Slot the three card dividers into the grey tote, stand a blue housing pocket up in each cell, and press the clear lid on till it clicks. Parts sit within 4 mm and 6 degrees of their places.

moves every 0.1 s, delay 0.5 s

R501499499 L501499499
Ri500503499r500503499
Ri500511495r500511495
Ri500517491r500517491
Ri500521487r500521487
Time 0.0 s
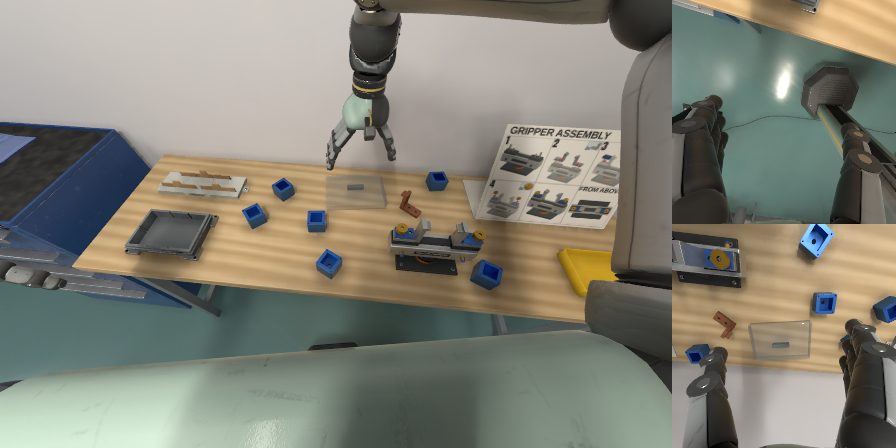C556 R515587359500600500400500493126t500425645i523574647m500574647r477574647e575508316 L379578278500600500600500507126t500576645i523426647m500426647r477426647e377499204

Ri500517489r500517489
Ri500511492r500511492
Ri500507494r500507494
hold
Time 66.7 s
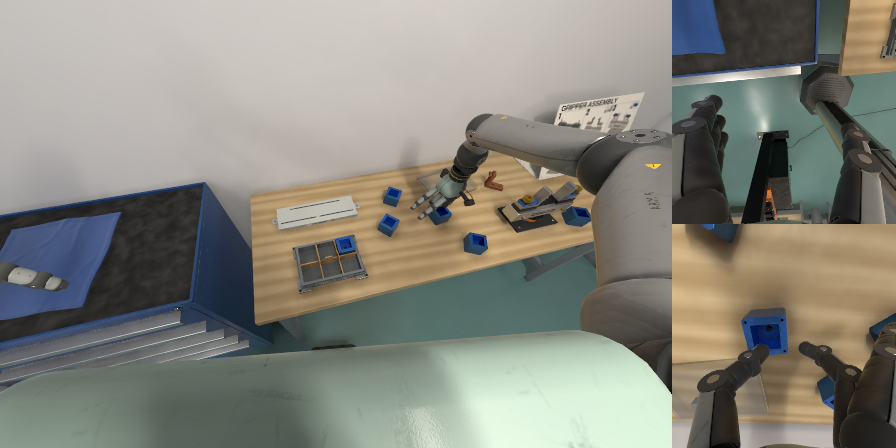C556 R595660380500600500407500464032t500474645i523601630m500524647r477602629e607555314 L379579278500600500600500507126t500576645i523426647m500426647r477426647e376500204

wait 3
R501505498t500504500m500496500
R501511498500501500500t500505500m500494500
R501515498t500505500
R501516499t500505500m500494500
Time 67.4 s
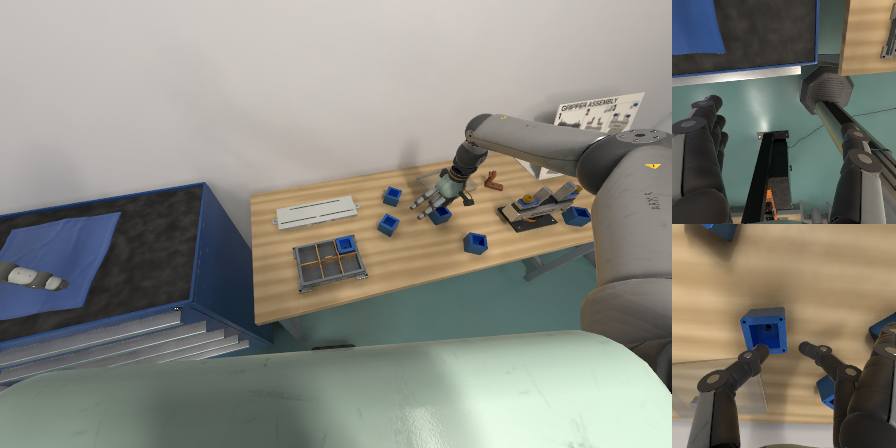C556 R595660380500600500407500464032t500474645i523601630m500524647r477602629e607555314 L379579278500600500600500507126t500576645i523426647m500426647r477426647e376500204

R501513498t500505500m500494500
R500508498t500505500m500494500
Rt500505500m500494500
R500500499t500505500m500494500
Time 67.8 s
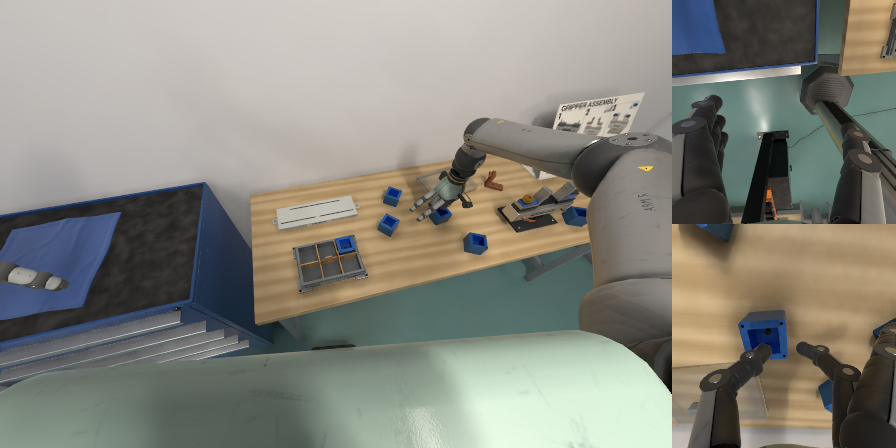C556 R595665379500600500406500465023t500479645i523601630m500519647r477602629e606558314 L379579278500600500600500507126t500576645i523426647m500426647r477426647e376500204

Rt500505500m500494500
Rt500505500m500494500
Rt500507497i500501499m500488495r500500501
Rt500519490i500498502m500470482r500498502
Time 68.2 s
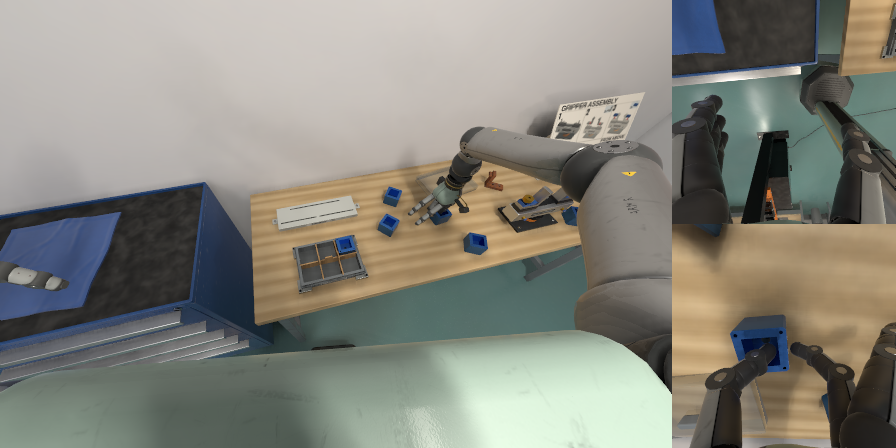C556 R595668379500600500406500465011t500484645i523601630m500512647r477602629e605561314 L379579278500600500600500507126t500576645i523426647m500426647r477426647e376500204

Rt500529482i500495504m500457467r500494505
Rt500531480i500493506m500456463r500494505
Rt500531480i500493506m500455463r500494505
R500493498i500494505m500455464r500494505
R500488498i500495504r500493505
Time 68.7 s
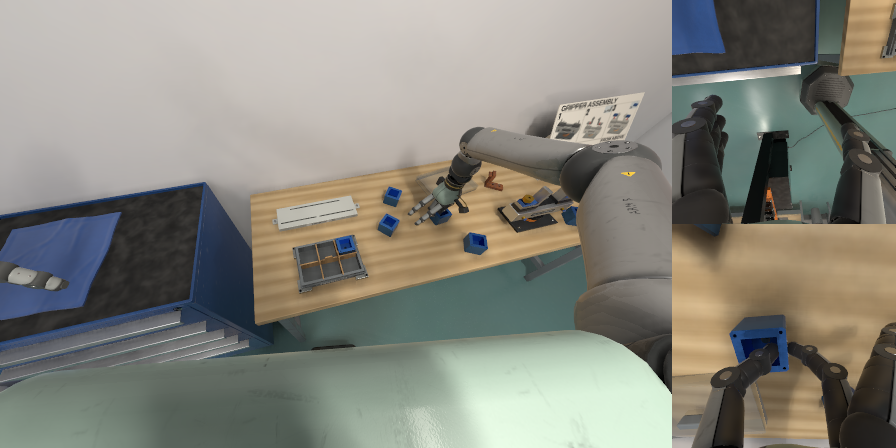C556 R595668379500600500406500465005t500487645i523601631m500510648r477603629e605561314 L379579278500600500600500507126t500576645i523426647m500426647r477426647e376500204

R498480497500499499500r500493504
R494474494500496499500i500498502r500493504e506481498
R488470490500491500500r500493504
R481470485500487500500r500493504
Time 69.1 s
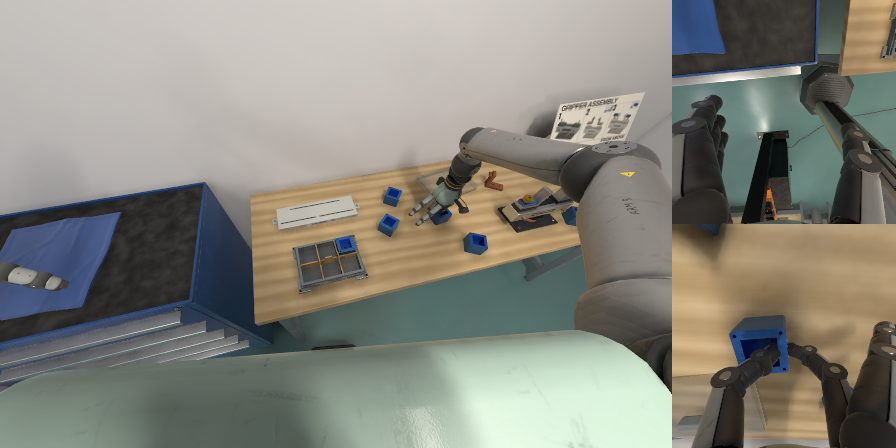C556 R595668379500600500406500465003t500488644i523594636m500509646r477596635e605560314 L379579278500600500600500507126t500576645i523426647m500426647r477426647e376500203

R471473479500483500500i500498501r500493504
R464478473499479500500i500497502r500494503
R456483468499476500500
R453487466500476500500
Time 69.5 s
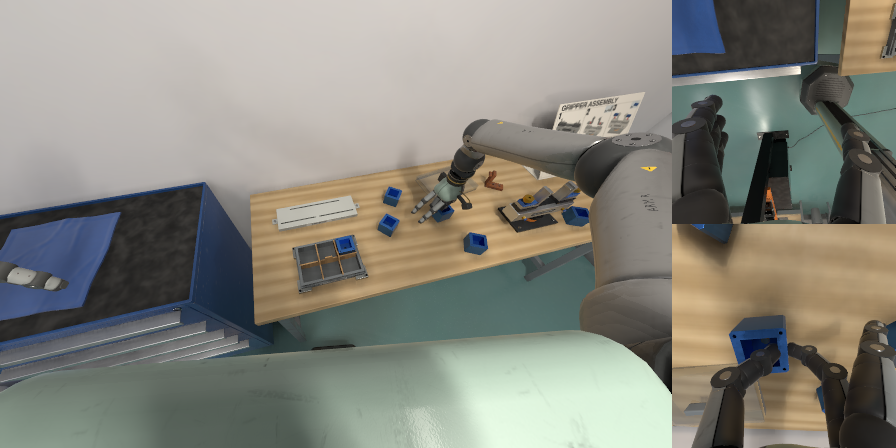C556 R594659377500600500408500461003t500488644i523589640m500509647r477588640e609552312 L379578278500600500600500507126t500576645i523426647m500426647r477426647e376500203

R449490464500474500500e494492504
R448492463500473500500e488490508
R446495461499473500500
R447496462499473500500
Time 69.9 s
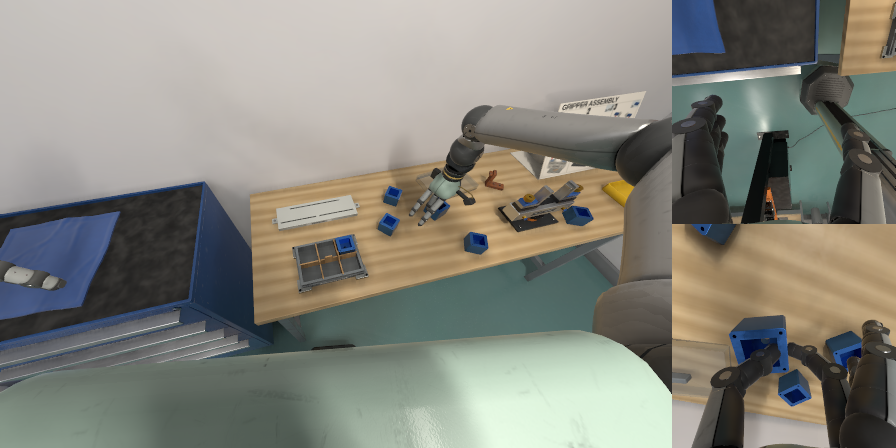C556 R580648368500600500422500437002t500488644i523587641m500509647r477580644e613546309 L379578278500600500600500507126t500576645i523426647m500426647r477426647e376500204

R446497462500473501500
R446499463500473501500
R447502463500473500500e462500520
R450505465500475500500e459502519
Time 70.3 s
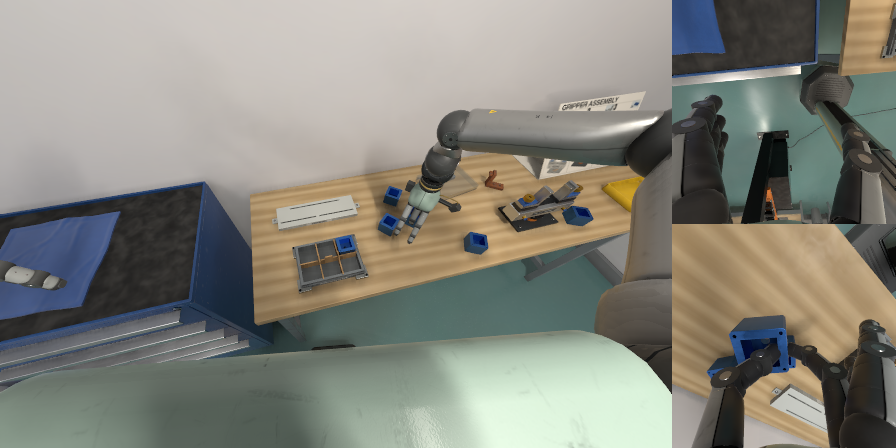C556 R558645353501600500453501412002t500488644i523586642m500509647r477579645e609542312 L379578278500600500600500507126t500576645i523426647m500426647r477426647e376499204

R457508468500479500500e460505516
R465511474500483501500e465507512
R478515483500490501500
R490518490500496501500
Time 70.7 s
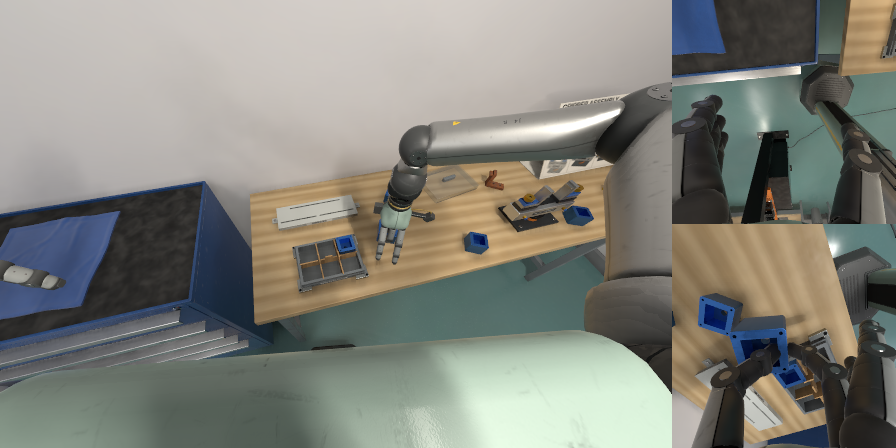C556 R534645337500600500493500400002t500488644i523586642m500509647r477579645e595542320 L379578278500600500600500507126t500576645i523426647m500426647r477426647e376499204

R498515495
R501509498
R501503499
R501500499
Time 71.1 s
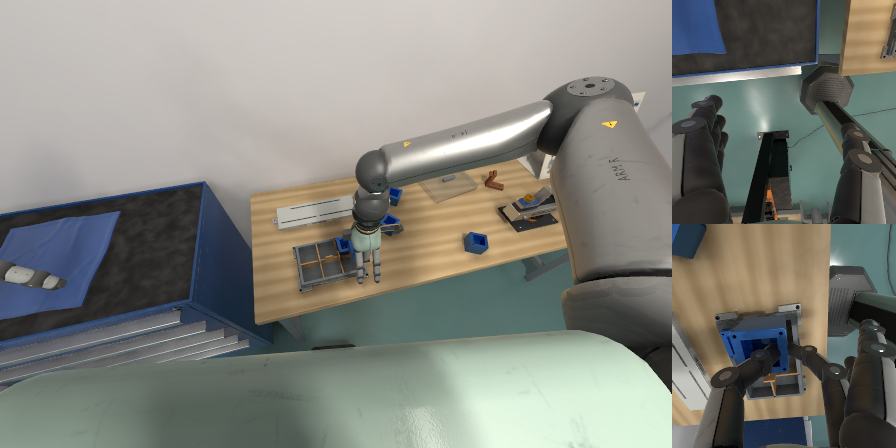C556 R516651324501600500523500403002t500488644i523586642m500509647r477579645e581546326 L379579278500600500600500507126t500576645i523426647m500426647r477426647e377500204

hold
hold
hold
hold
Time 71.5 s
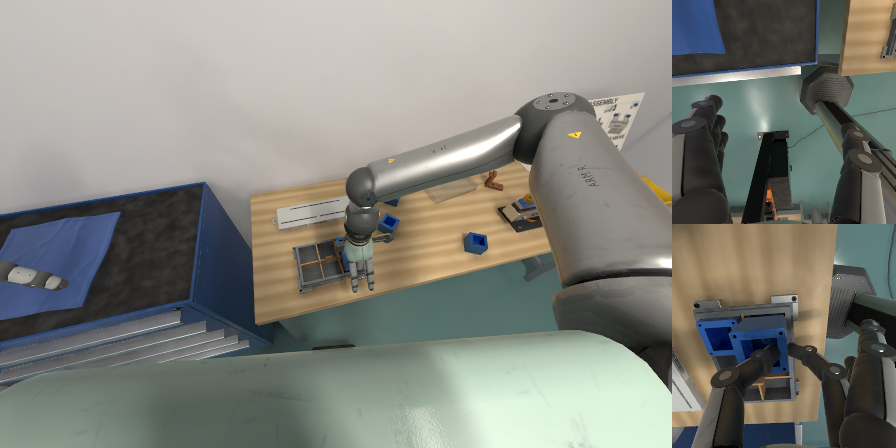C556 R515656323500600500524500403002t500488644i523586642m500509647r477579645e579550326 L379579278500600500600500507126t500576645i523426647m500426647r477426647e376500204

hold
R502499500
hold
hold
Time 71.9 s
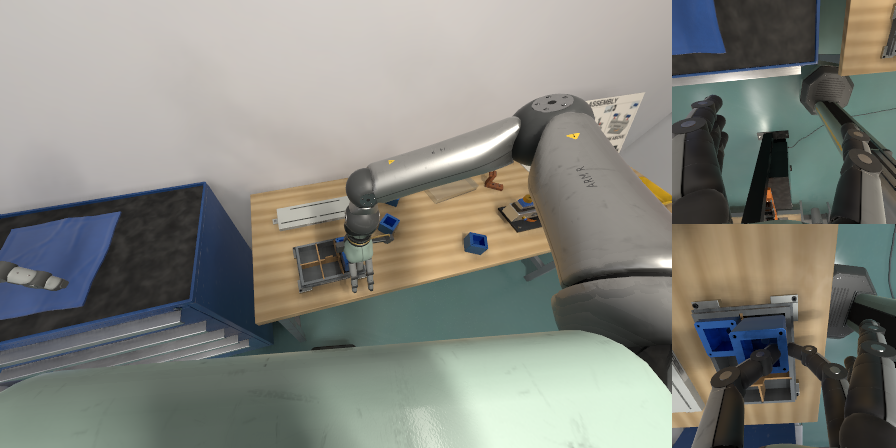C556 R515656323500600500524500403002t500488644i523586642m500509647r477579645e579550326 L379579278500600500600500507126t500576645i523426647m500426647r477426647e376500204

hold
R500500499
R498503499
R498506499500500499500
R500507499
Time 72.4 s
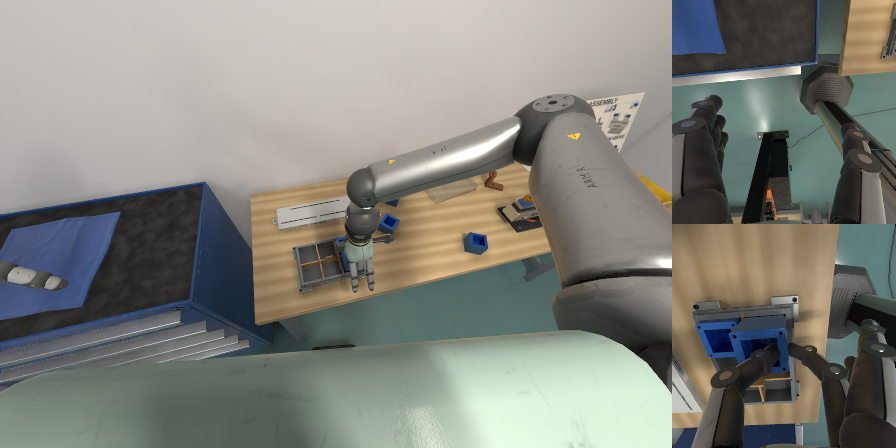C556 R515657323500600500524500403002t500488644i523586642m500509647r477579645e579550326 L379579278500600500600500507126t500576645i523426647m500426647r477426647e376500204

R501506500
R502503500
R502501499
hold
hold
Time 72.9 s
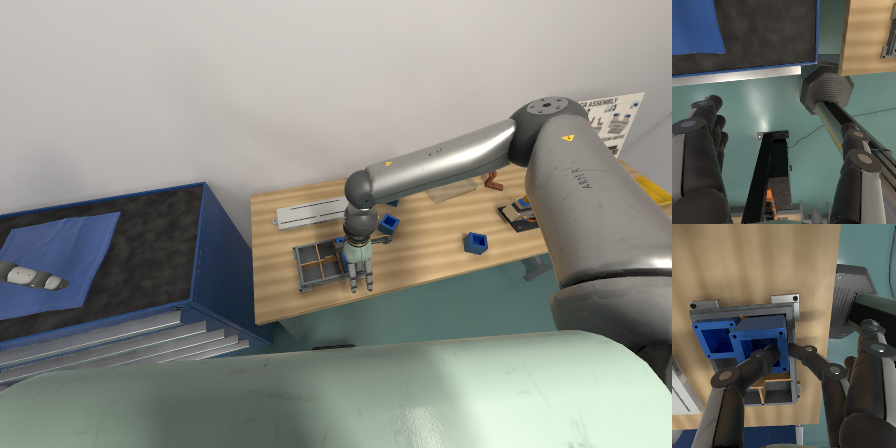C556 R514659323501600499524499403002t500488644i523586642m500509647r477579645e577552326 L379579278500600500600500507126t500576645i523426647m500426647r477426647e376500204

hold
R500502499501500501500
R500507498
R502510498
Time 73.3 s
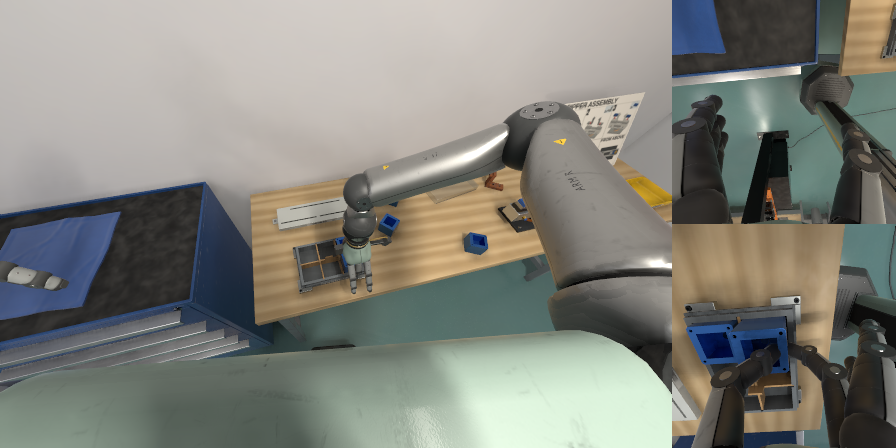C556 R514661323501600499524499403002t500488644i523586642m500509647r477579645e577553326 L379579278500600500600500507126t500576645i523426647m500426647r477426647e376500204

R502510499
R502508500
R501505499
R501503499
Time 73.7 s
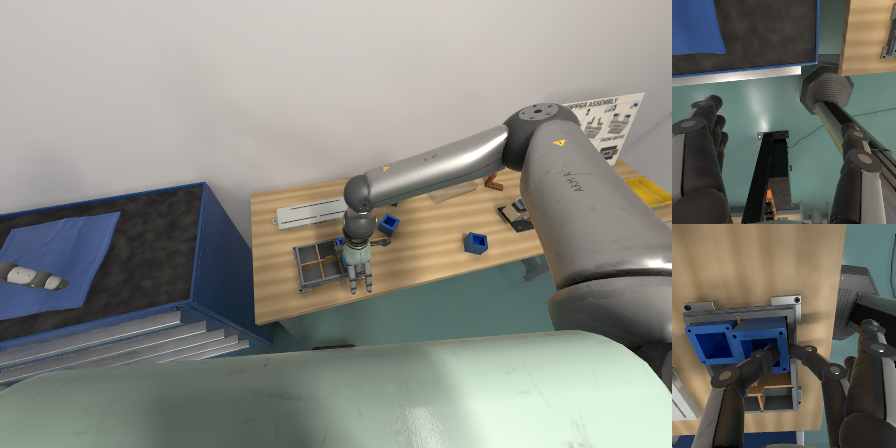C556 R514662323500600500524500403002t500488644i523586642m500509647r477579645e578554326 L379579278500600500600500507126t500576645i523426647m500426647r477426647e376500204

R500501499
hold
hold
hold
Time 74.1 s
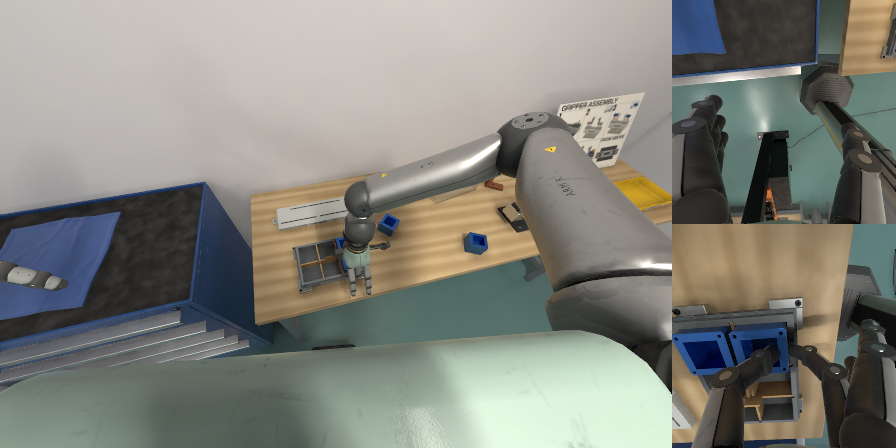C556 R514667323500600500524500403002t500488644i523586642m500509647r477579645e577557326 L379579278500600500600500507126t500576645i523426647m500426647r477426647e376500204

R501503499t500516492m500474485
Rt500499500m500499500
R501502499m500500501
Rm500501501
R500501499t500501499m500502500
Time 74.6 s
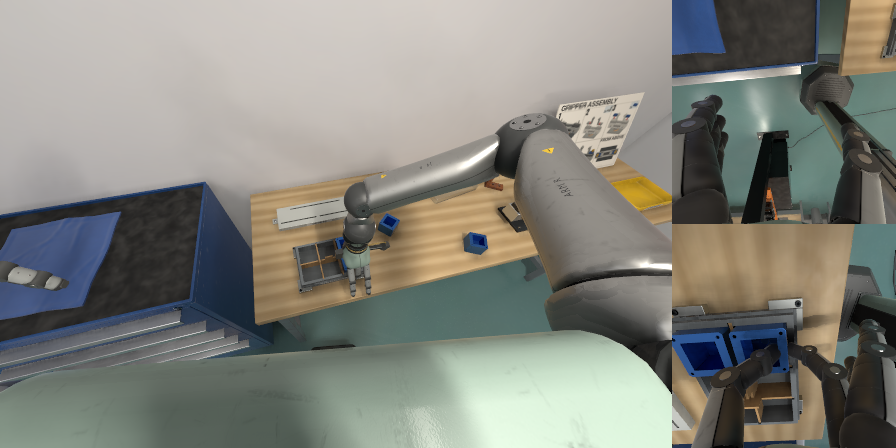C556 R514667323500600500524500403002t500488644i523586642m500509646r477579645e577557326 L379579278500600500600500507126t500576645i523426647m500426647r477426647e376500204

R500500499t500501499
R501496499t500497499i500501499m500506500r500502499
R501490499t500492500i500509494m500513501r500512493
R504482499t500487500i500513491m500514500r500516491
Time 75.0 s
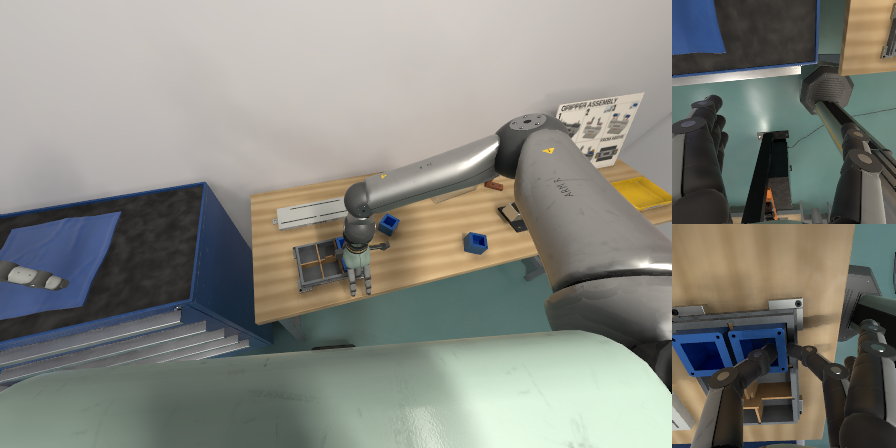C556 R514667323500600500524500403006t500485645i523586642m500509646r477579645e577557326 L379579278500600500600500507126t500576645i523426647m500426647r477426647e376500204

R509478499500501500500t500490500i500513490r500516490
R519477502499502500500t500495500i500509493m500505500r500513491e520482496
R532480505499504500500i500504497r500508493e531482491
R545485507500506500500i500504496r500505495e544486485
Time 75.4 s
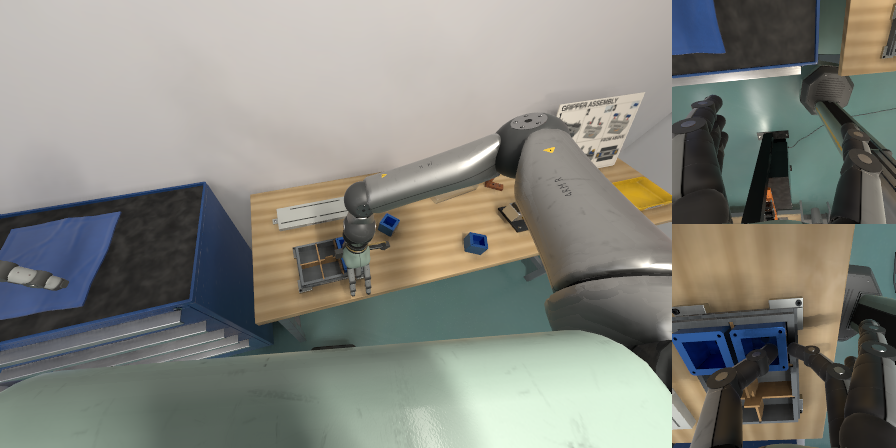C556 R514665323500600500524500403014t500482644i523588641m500515646r477582643e577556326 L379579278500600500600500507126t500576645i523426647m500426647r477426647e376500204

R555489509500507500500i500503497r500502498e549489479
R561493511500508500500r500502498
R562495511500508500500
R563497511500508500500
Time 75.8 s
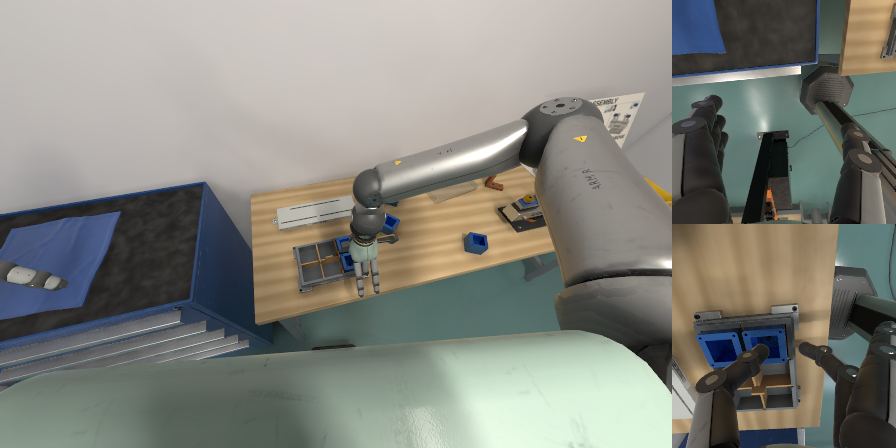C556 R522655325500600500521500402033t500474645i523600632m500525646r477600631e587548324 L379578278500600500600500507126t500576645i523426647m500426647r477426647e377500204

R563499511500509500500i500504496
R564500511500509499500r500503498e537497465
R566500511500509499500
R566499510500508500500r500504496
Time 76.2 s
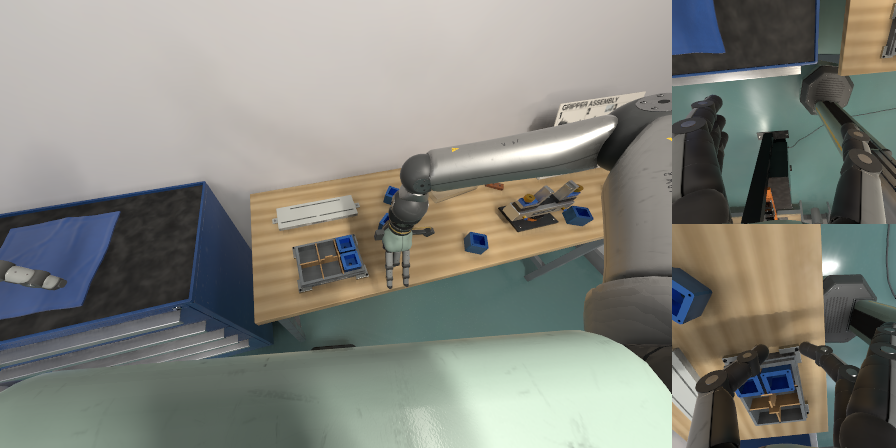C556 R547652329500600500510500400033t500474645i523599632m500525646r477598633e609544312 L379578278500600500600500507126t500576645i523426647m500426647r477426647e376500204

R566500509500508500500r500503497
R565502509500509499500
R563504510501509499500
R559505511501508499500
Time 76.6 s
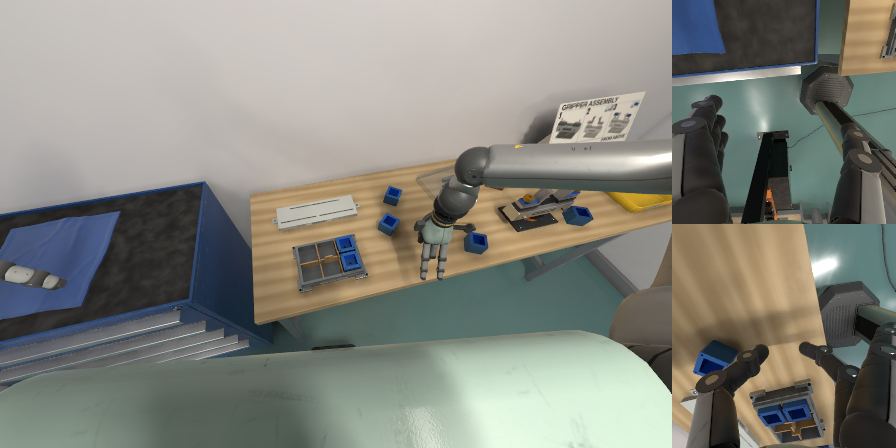C556 R574652335500600500496500400033t500474645i523599632m500525646r477599632e626544296 L378578278500600500600500507126t500576645i523426647m500426647r477426647e376500204

R554507511500507499500
R542510509500505500500
R530512506501503500500
R516511503501502499500
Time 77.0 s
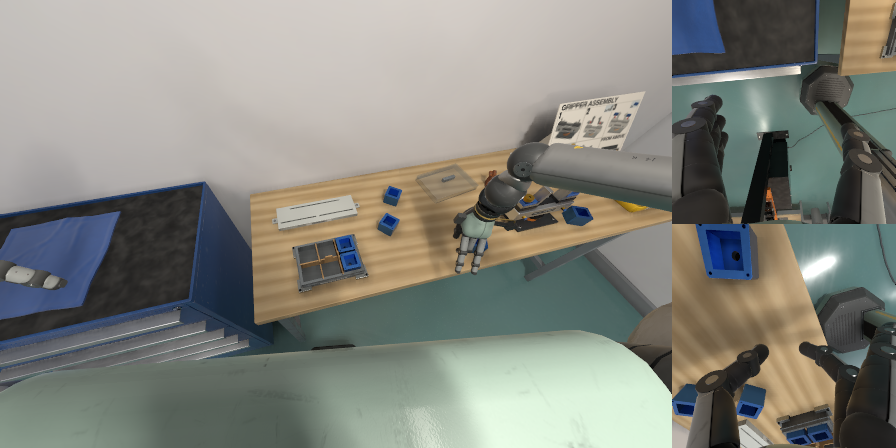C556 R603653339500600500483500401033t500474645i523599632m500525646r477602629e635547283 L378578278500600500600500507126t500576645i523426647m500426647r477426647e376500204

R506508500
hold
hold
hold
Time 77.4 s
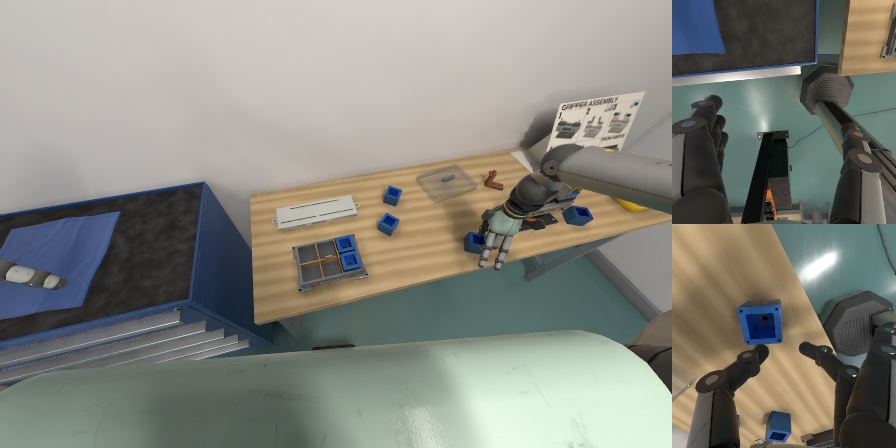C556 R622657343499600500476500403033t500474645i523599632m500525646r477602629e636549280 L378578278500600500600500507126t500576645i523426647m500426647r477426647e376500204

hold
hold
hold
R498499499
